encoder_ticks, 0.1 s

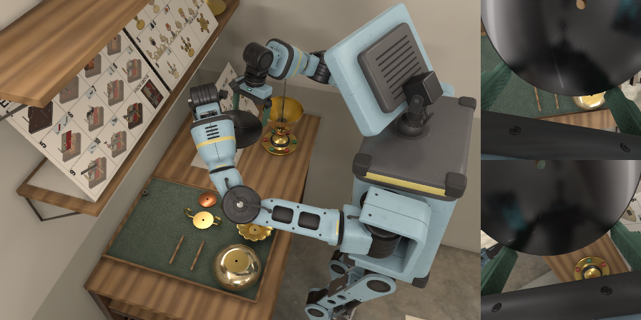R joints 97 17 -62 82 88 -107 -12, 486 -54 408, 4 18 -98, 97 -22 0, 110. L joints 95 16 -55 70 84 -114 -50, 521 101 406, -4 -19 -98, -97 22 0, 110. Torso joints 517. Base. Camera 76 849 1274, 30 -60 -74, -90 -43 -1
3155,2243,1345,2984,3053,828,1910,110,3129,2234,1418,2845,3007,752,1483,110,517,0,0,2048

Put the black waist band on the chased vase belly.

3153,2240,1347,2986,3049,841,1918,110,3126,2229,1423,2847,3015,757,1486,109,517,1,-4,2031
